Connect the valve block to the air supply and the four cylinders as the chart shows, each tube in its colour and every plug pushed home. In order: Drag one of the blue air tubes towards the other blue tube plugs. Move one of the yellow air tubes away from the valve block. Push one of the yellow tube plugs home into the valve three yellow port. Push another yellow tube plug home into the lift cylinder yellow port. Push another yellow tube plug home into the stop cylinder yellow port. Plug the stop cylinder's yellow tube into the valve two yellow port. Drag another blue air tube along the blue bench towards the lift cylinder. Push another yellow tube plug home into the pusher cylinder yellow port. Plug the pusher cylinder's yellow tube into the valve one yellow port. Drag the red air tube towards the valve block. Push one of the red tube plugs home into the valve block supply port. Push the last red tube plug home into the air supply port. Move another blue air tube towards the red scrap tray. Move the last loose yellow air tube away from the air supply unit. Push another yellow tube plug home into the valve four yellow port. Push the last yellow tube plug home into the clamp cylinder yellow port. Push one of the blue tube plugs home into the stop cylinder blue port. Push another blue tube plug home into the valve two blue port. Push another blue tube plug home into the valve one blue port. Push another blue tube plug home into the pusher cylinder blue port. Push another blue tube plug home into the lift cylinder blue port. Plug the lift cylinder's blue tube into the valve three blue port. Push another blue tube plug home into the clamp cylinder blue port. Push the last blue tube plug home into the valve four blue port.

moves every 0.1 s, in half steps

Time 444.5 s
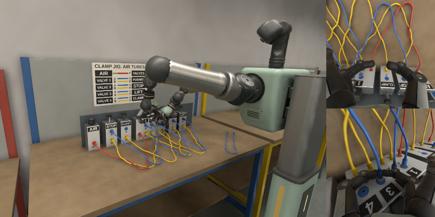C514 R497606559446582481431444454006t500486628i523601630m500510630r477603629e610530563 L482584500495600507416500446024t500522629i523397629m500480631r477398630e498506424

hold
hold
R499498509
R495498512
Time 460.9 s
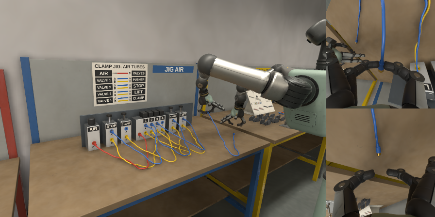C514 R642612591506596526408495539024t500478629i523602629m500520631r477602629e701508582 L582584564533591525406533502006t500515627i523397629m500491630r477396628e553501471

R504498501 L506498500
hold
hold
hold
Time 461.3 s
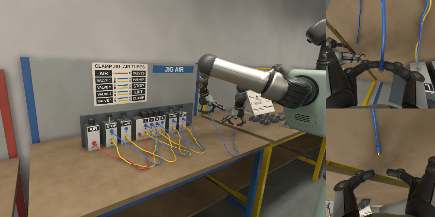C514 R643612592506596526408495539024t500478629i523602629m500520631r477602629e702508582 L583584564532591525406533502006t500515627i523397629m500491630r477396628e553501471

R499512492500498500500
R497526484
R494538481500498500500
R493542479
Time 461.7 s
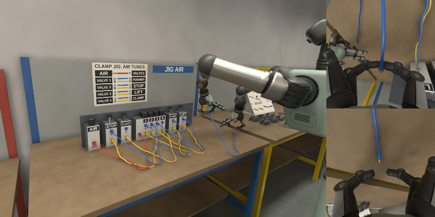C514 R642617589506596526408495538024t500478629i523602629m500520631r477602629e699511582 L583584564532591525406533502006t500515627i523397629m500491630r477396628e553501471

R495544483499498503500e482526497
R496542487
R499536492500498500500
R503530497
